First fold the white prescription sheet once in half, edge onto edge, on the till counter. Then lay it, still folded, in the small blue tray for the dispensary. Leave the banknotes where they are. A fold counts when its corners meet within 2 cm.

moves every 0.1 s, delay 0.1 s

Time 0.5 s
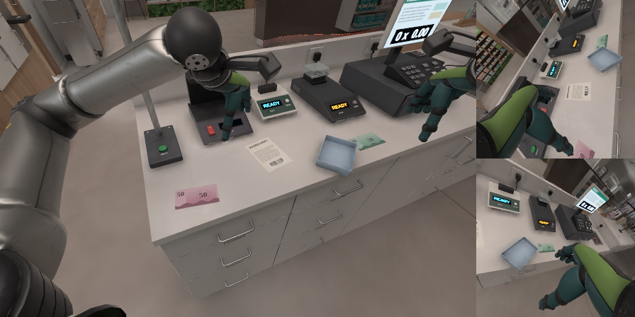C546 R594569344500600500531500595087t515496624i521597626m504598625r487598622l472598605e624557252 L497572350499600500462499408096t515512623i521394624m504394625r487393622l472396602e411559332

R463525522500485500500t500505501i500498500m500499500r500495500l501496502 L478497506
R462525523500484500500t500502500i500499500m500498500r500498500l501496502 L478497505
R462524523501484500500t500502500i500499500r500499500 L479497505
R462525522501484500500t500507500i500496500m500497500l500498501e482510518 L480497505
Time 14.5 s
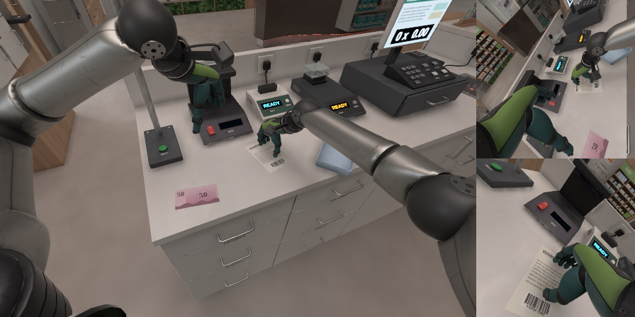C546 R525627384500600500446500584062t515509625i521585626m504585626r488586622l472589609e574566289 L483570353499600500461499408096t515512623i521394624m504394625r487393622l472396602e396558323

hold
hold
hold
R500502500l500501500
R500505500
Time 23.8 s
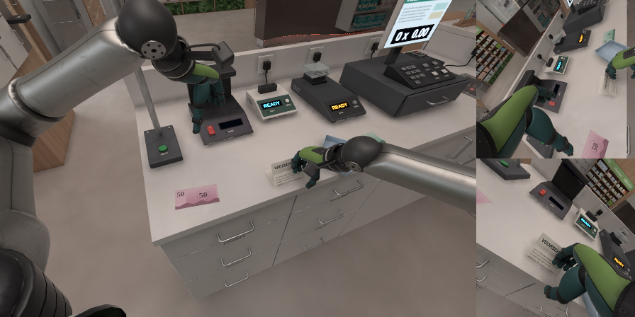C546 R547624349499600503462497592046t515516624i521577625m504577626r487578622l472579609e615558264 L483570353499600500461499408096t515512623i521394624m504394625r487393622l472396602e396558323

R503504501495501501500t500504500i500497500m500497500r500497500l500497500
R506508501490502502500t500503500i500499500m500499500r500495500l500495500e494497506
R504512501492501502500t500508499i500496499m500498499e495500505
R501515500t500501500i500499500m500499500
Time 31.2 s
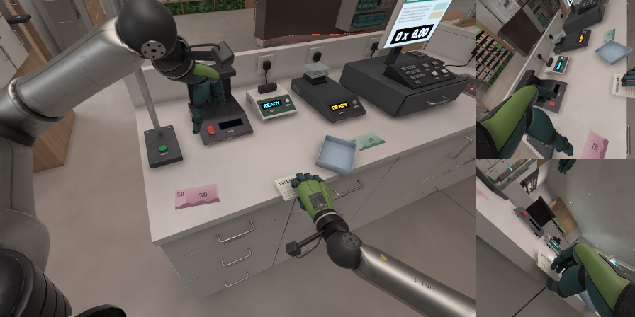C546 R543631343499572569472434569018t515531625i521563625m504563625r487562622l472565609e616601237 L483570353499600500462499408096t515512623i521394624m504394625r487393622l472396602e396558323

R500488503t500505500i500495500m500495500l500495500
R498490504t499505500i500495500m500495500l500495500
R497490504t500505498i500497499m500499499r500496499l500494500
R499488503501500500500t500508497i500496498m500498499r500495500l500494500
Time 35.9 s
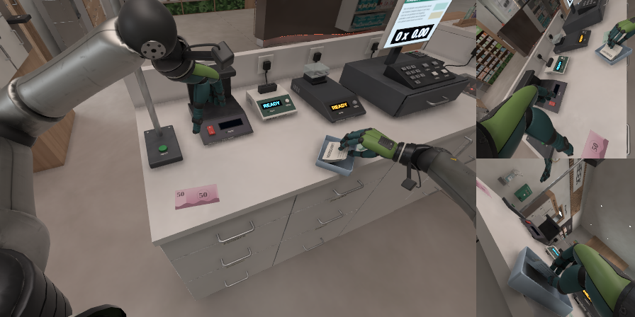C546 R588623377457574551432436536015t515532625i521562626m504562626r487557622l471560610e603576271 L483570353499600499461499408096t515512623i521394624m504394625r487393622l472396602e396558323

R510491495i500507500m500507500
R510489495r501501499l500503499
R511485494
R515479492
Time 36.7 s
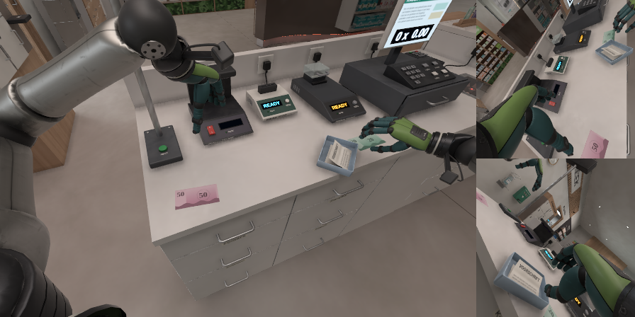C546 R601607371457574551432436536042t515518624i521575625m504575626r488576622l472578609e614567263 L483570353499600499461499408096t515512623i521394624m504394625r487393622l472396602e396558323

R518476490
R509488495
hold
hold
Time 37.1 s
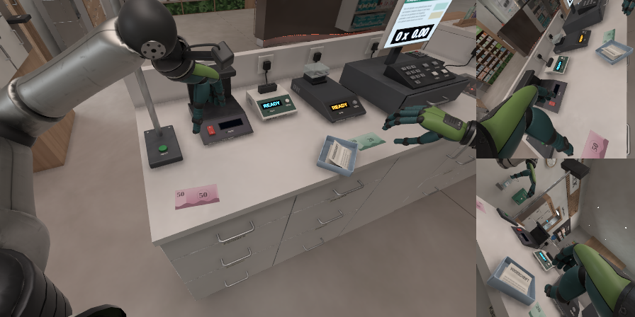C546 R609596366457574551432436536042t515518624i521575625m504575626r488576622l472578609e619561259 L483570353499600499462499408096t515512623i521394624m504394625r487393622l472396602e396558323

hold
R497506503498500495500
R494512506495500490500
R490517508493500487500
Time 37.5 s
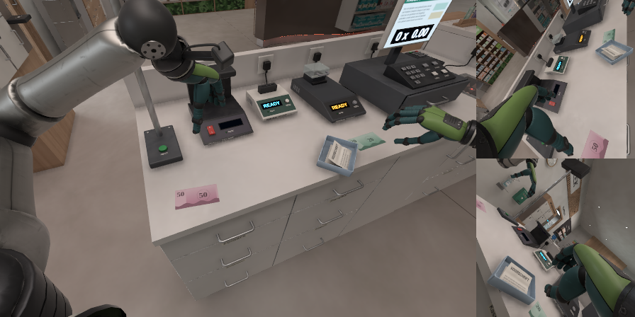C546 R608597367459576550431438537042t515518624i521575625m504575626r488576622l472578609e618561260 L483570353499600500462499408096t515512623i521394624m504394625r487393622l472396602e396558323

R490520508492500485500
R489521509491500483500
R489520509491500483500
R489520509492500483500
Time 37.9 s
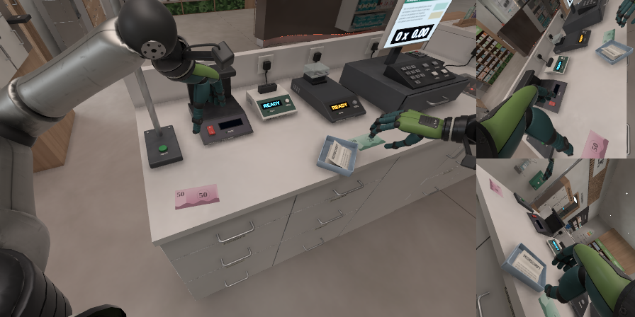C546 R605606370477589541419460543042t515518625i521575625m504575626r488576622l472578609e615557264 L483570353499600500462499408096t515512623i521394624m504394625r487393622l472396602e396558323

R490520508492500484500
R490522508492500484500
R490524507492500485500
R492521505494500488500
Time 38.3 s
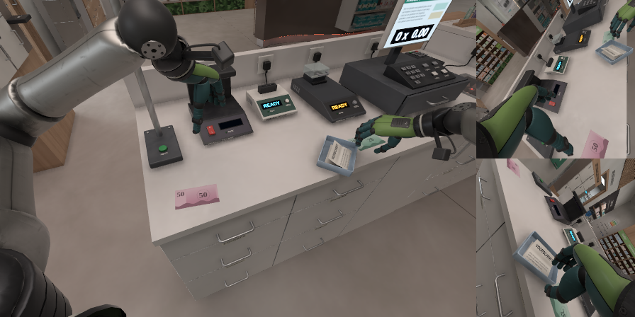C546 R601616373500596529412487546042t515518624i521575625m504575626r488576622l472578609e608553271 L483570353499600500462499408096t515512623i521394624m504394625r487393622l472396602e396558323

R495516503496500492500
R498508502498500496500
R499502501499500498500
R499500500
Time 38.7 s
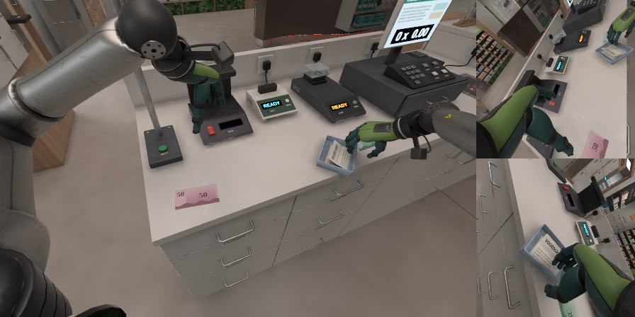C546 R599623374513597522411501546042t515518624i521575625m504575626r488576622l472578609e602554276 L483570353499600500462499408096t515512623i521394624m504394625r487393622l472396602e396558323

hold
hold
R501501500
R502507499
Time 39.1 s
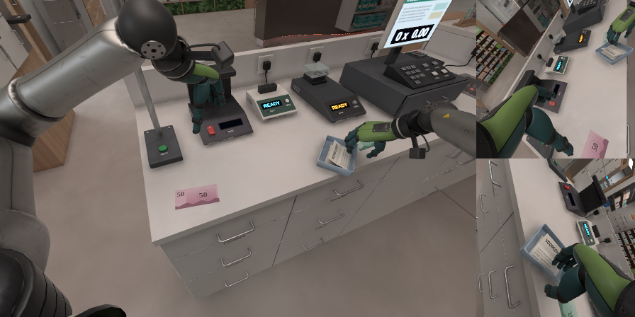C546 R599623374514597522411502546042t515518625i521575625m504575626r488576622l472578609e602554276 L483570353499600500461499408096t515512623i521394624m504394625r487393622l472396602e396558323

R503514498
R503517498
R501517499
R500512500
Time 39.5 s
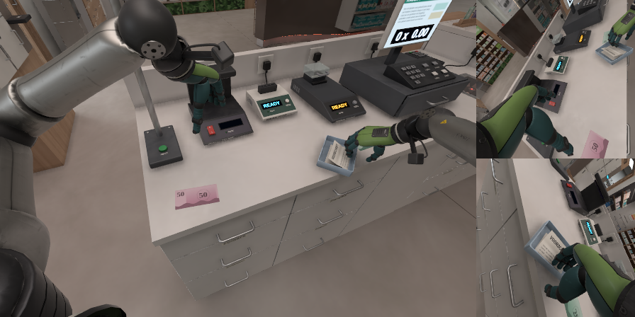C546 R600628373514597522411502546042t515518625i521575625m504575626r488576622l472578609e601557276 L483570353499600500462499408096t515512623i521394624m504394625r487393622l472396602e396558323

R501509500
R501508500i500502501
Ri500503501
R501507499i500504501
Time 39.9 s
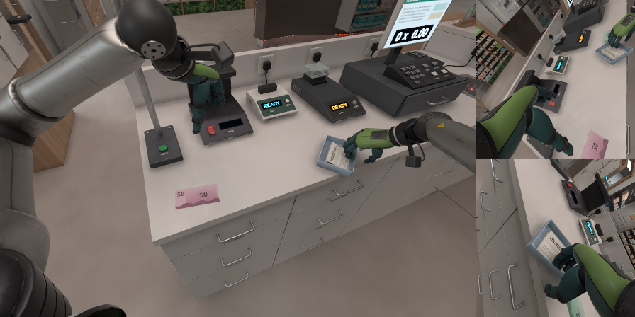C546 R600629374512597522411501546041t515518624i521573625m504575626r488576622l472578609e601559277 L483570353499600500462499408096t515512623i521394624m504394625r487393622l472396602e396558323

hold
Ri500505501
Ri500505501
Ri500506501
hold
R501506500i501506501
R502499500i501507501
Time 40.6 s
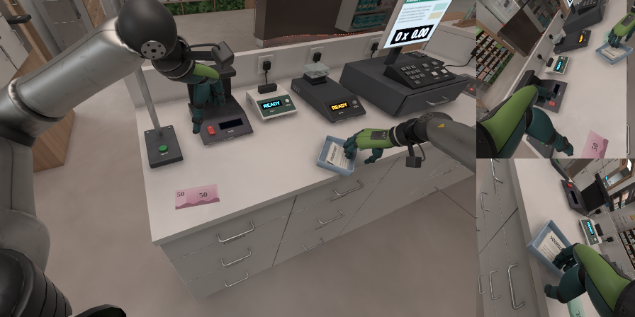C546 R600629374512597522411501546041t515518624i521573625m504575626r488576622l472578609e601559277 L483570353499600500462499408096t515512623i521394624m504394625r487393622l472396602e396558323

R501492498499501498500
R497489494i500503501
R494489489i500497500
R492496484i500495500
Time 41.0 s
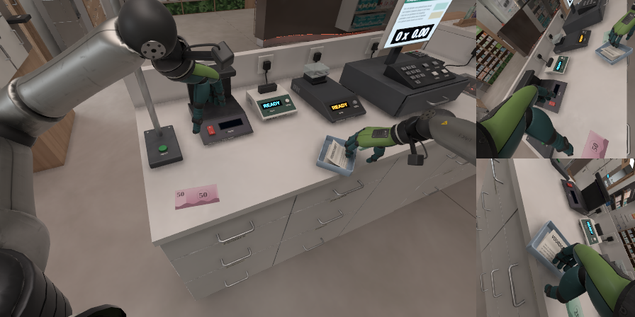C546 R600627372514597522412503547045t515518624i521580626m504575626r488576622l472578609e604555275 L483570353499600499461499408096t515512623i521394624m504394625r487393622l472396602e396558323

R491500483i500496499
R494501489
hold
hold
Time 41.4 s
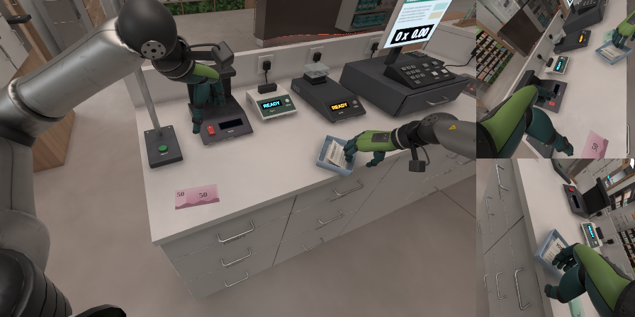C546 R597626366515597522412503547042t515518624i521575625m504575626r488576622l472578609e610549269 L483570353499600499461499408096t515512623i521394624m504394625r487393622l472396602e396558323

hold
hold
R499500500496500502500
R498500500492500504500
R496501500490500505500
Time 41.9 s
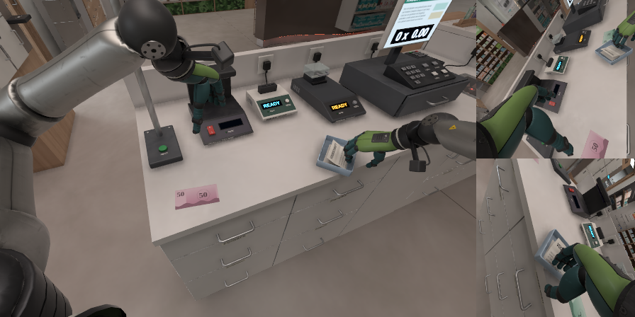C546 R596626366513598518412503547042t515518624i521575625m504575626r488576622l472578609e608550271 L483570353499600500462499408096t515512623i521394624m504394625r487393622l472396602e396558323

R496502499489500506500
R497501499490501505500
R498501500492501504500
R499505500496500502500
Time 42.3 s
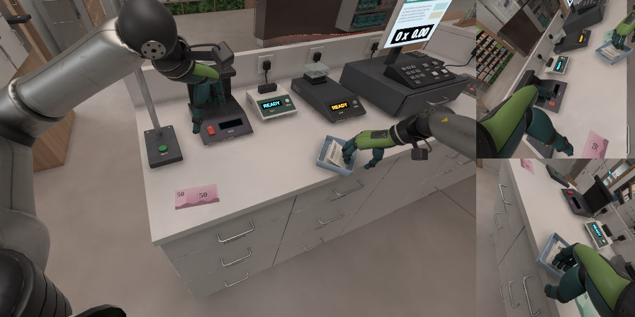C546 R595627365505600504412503547042t515518624i521575625m504575626r488576622l472578609e602554276 L483570353499600500462499408096t515512623i521394624m504394625r487393622l472396602e396558323

R500510500
R500510500
R500508500
R500506500
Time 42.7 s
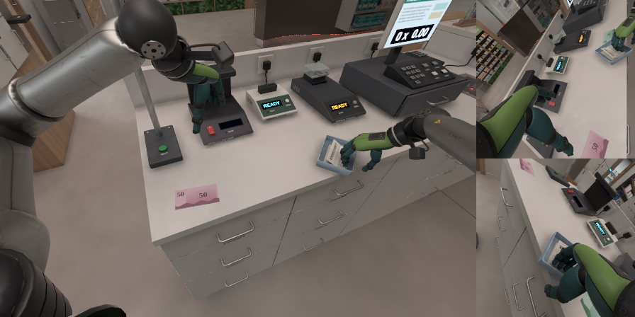C546 R594630365503600500412503547042t515518624i521575625m504575626r488576622l472578609e598558278 L483570353499600500461499408096t515512623i521394624m504394625r487393622l472396602e396558323

R501505499499500500500m500501500
R501505499
hold
Ri499501501m500502500
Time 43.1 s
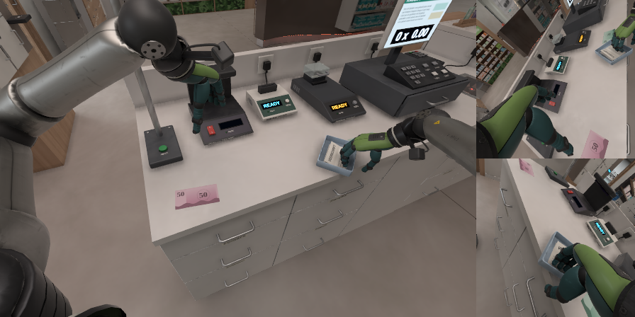C546 R594630365502600500412502547042t515518625i521575625m504575625r488576622l472578609e598559279 L483570353499600500462499408096t515512623i521394624m504394625r487393622l472396602e396558323

hold
Rm501502500
R501506500m501500500
R501507500m500499500
hold
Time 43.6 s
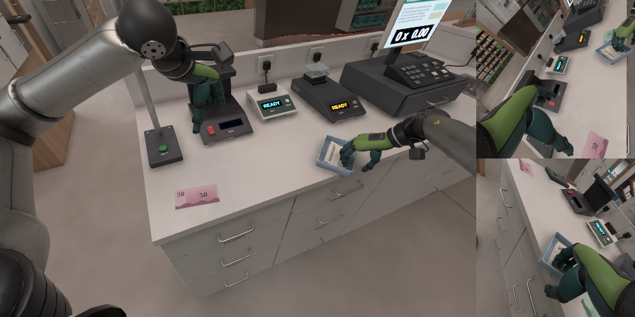C546 R594630365502600500412502547042t515518625i521574625m505576625r488576622l472578609e598559279 L483570353499600500462499408096t515512623i521394624m504394625r487393622l472396602e396558323

hold
R501501499i500502500
R501495501500500498500
R504490508504501497500i501502500
R507487514508501495500i501500500
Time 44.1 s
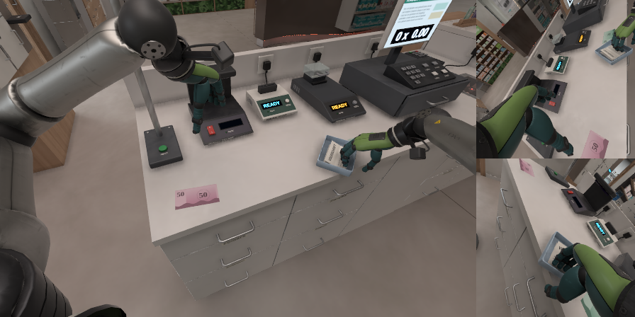C546 R594629365503600500412502547043t515518625i521576626m504575625r488576622l472578609e598558278 L483570353499600499461499408096t515512623i521394624m504394625r487393622l472396602e396558323

R511492520511501493500i500499500
R512497523513502492500
R510501520512501493500
R508500515509501495500
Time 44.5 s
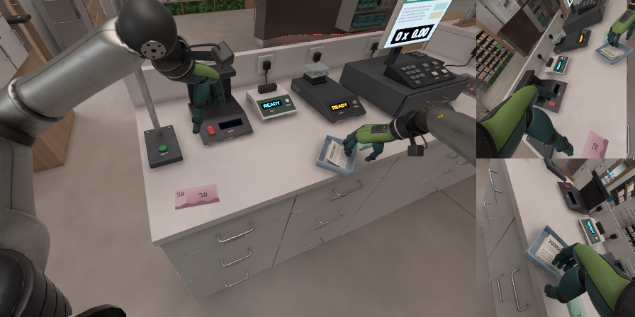C546 R599626374512598515413503549043t515518625i521576626m504575625r488576622l472578609e598557278 L483570353499600499462499408096t515512623i521394624m504394625r487393622l472396602e396558323

R504500509505501497500
R501500503502500499500
hold
hold
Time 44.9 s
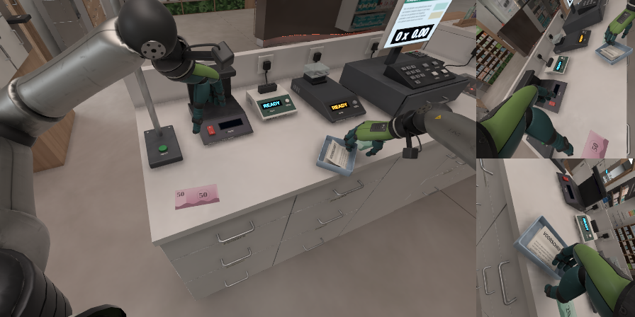C546 R601625378517596524413503550042t515518625i521575626m504575625r488576622l472578609e598558279 L483570353499600500461499408096t515512623i521394624m504394625r487393622l472396602e396558323

R501506500
R502512500
R501515500
R501513500
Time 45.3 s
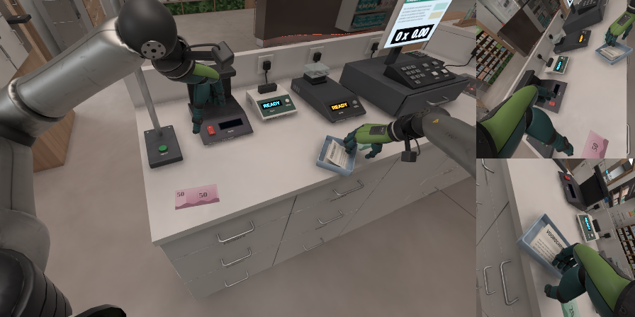C546 R601629378517596524413503550042t515518625i521575625m504575625r488576622l472578609e596561280 L483570353499600500462499408096t515512623i521394624m504394625r487393622l472396602e396558323

R501509500
hold
hold
Ri501502501
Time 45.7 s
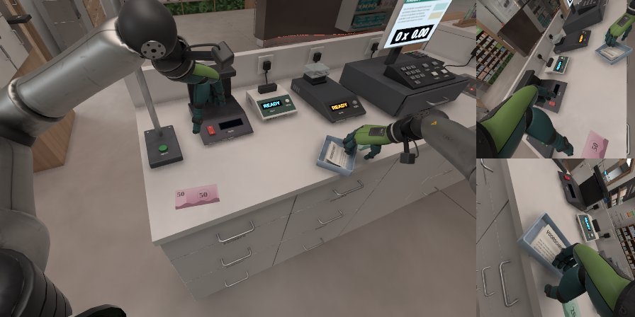C546 R602629379516596525413502550042t515518625i520574625m504575625r488576622l472578609e595562280 L483570353499600500462499408096t515512623i521394624m504394625r487393622l472396602e396558323

hold
Ri502503501
hold
R501507499
R500501499
R499494498i501503501
R497491494
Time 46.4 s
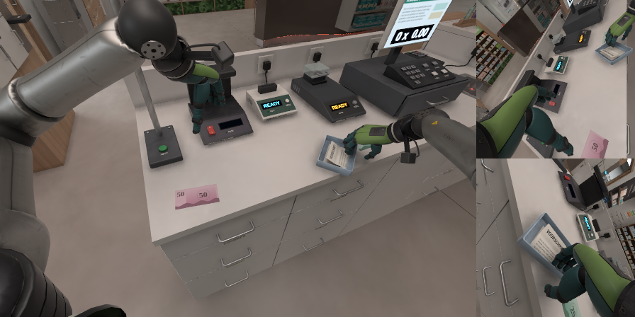C546 R601629378516596524413502550043t515518625i522576626m504575625r488576622l472578609e596562280 L483570353499600499462499408096t515512623i521394624m504394625r487393622l472396602e396558323

R495492490i499500500
R496496492i499498499
hold
hold
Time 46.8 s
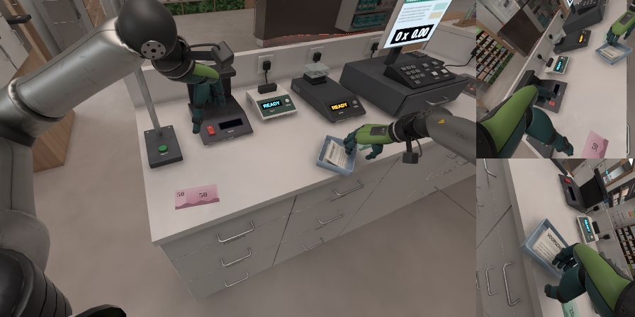C546 R600626375517596524413503550043t515518625i521576625m504575625r488576622l472578609e602555276 L483570353499600500461499408096t515512623i521394624m504394625r487393622l472396602e396558323

hold
hold
R499492500499501501500t500497500i500503500m500503500r500503500l500503500
R497486500497502502500t500492500i500509500m500509500r500509500l500507500
R495488500495503503500t500487500i500513500m500513500r500513500l501509501
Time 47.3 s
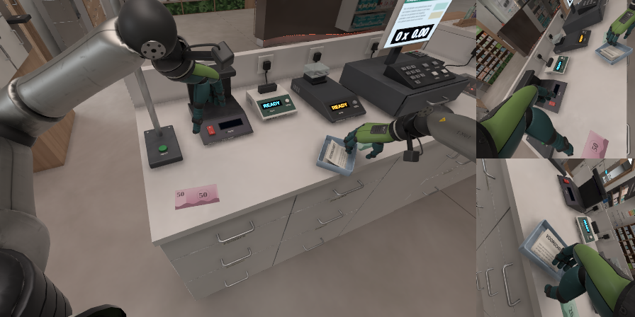C546 R600624375516596522414503551045t515517625i521577625m504577625r488577622l472580609e603554275 L483570353499600499462499408096t515512623i521394624m504394625r487393622l472396602e396558323

R493495499493504504500m500510500r500510500
R490499498492506505500t500494500
R488501497492507505500l500503499
R487501498492506505500
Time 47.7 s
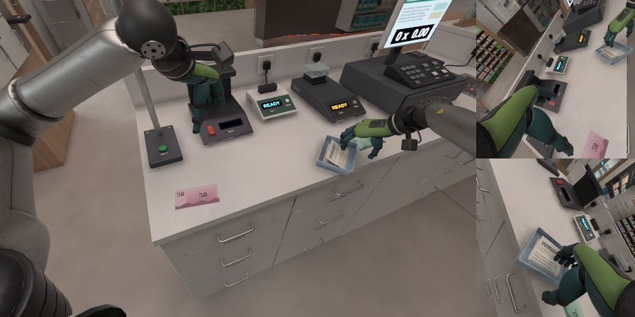C546 R596622374511599511418503557068t515505625i521588625m504588625r488589622l473588610e599553278 L483570353499600500462499408096t515512623i521394624m504394625r487393622l472396602e396558323

R489500498492505504500
R491501499494504503500
R494501499496503502500
R497506499
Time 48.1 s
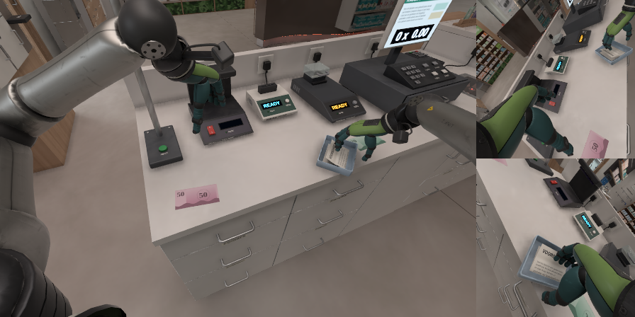C546 R591623373506600500422505562068t515505625i521588625m504588625r488589622l473589609e595554280 L483570353499600500462499408096t515512623i521394624m504394625r487393622l472396602e396558323

R499510500
R500514500500500501500
R500515500
R500515500
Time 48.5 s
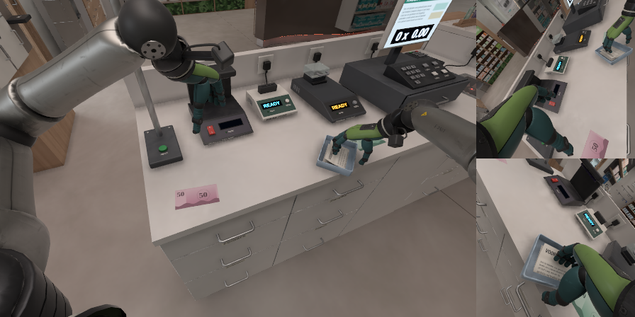C546 R591627373505600499422505563068t515505625i521588625m504588625r488589622l473589609e594557281 L483570353499600500461499408096t515512623i521394624m504394625r487393622l472396602e396558323

R500513500
R500508500
hold
hold
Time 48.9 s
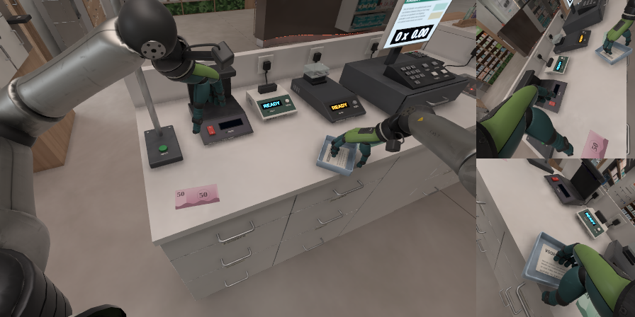C546 R590630373504600500422503563067t515505625i521587625m504587625r488589622l473589609e592561282 L483570353499600500462499408096t515512623i521394624m504394625r487393622l472396602e396558323

Ri499501501
hold
Rm500502501
hold
R501508499i499502500
hold
Ri499502500
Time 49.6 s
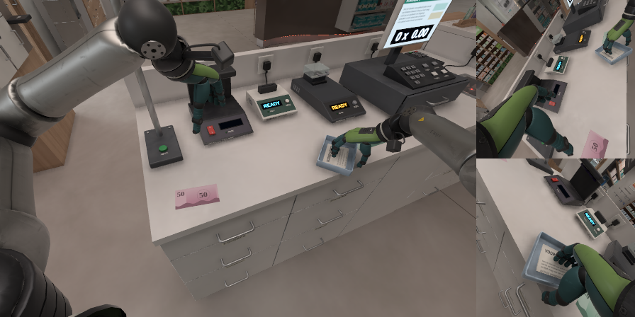C546 R591630373503600501422502563068t515505625i521588626m504588625r488589622l473589609e593561282 L483570353499600500462499408096t515512623i521394624m504394625r487393622l472396602e396558323

R500505499
R500503499
R503503498
R505503497
R507503496
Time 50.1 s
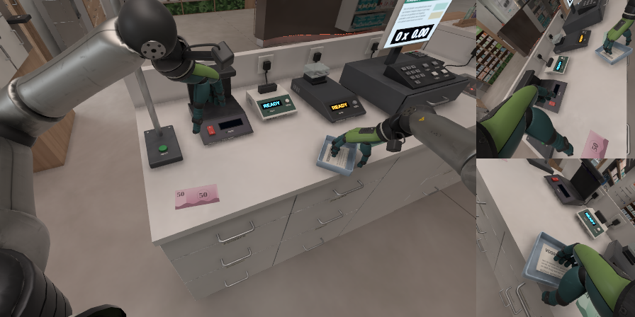C546 R591630373504600500422503563069t515505625i521590626m504590625r488589622l473589609e593560281 L483570353499600500462499408096t515512623i521394624m504394625r487393622l472396602e396558323

R507502496
R505498497i500499500m500498501
R503493498i500498500m500497500
R500486499
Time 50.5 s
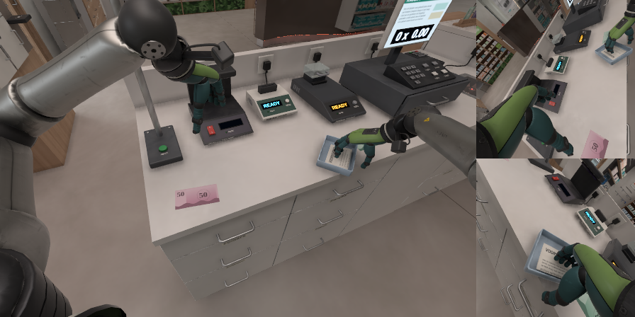C546 R593629372504600500422504563070t515505625i520590626m504590626r488589622l473589609e595559280 L483570353499600500461499408096t515512623i521394624m504394625r487393622l472396602e396558323

R499483500
R500488500
Rm500501500
hold
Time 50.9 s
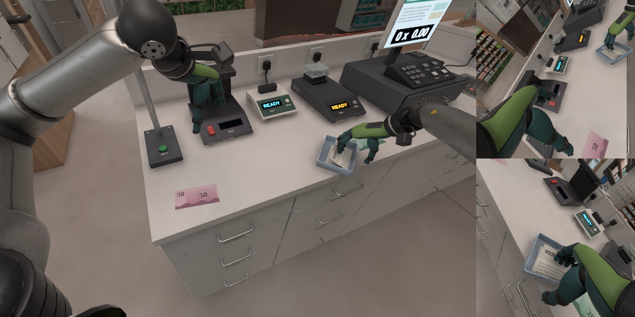C546 R593624372505600499422504563068t515505625i520589626m504588625r488589622l473589609e597555280 L483570353499600499461499408096t515512623i521394624m504394625r487393622l472396602e396558323

hold
R496502494500498500500
R492504489499497500500
R492504487499498500500
